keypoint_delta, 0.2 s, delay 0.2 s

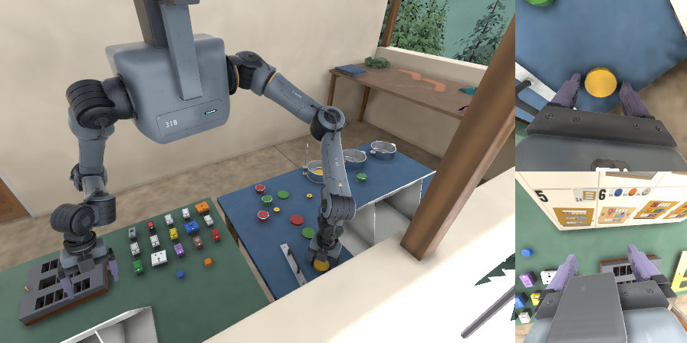R -467 653 372, -4 97 -24, -80 -18 -57, 94. L 209 821 527, 0 100 0, 87 0 -49, 72. Base. Camera 835, -2 60 80, 100 3 0

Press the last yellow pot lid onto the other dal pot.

R500500500 L499500501465500519535500480 B500500500
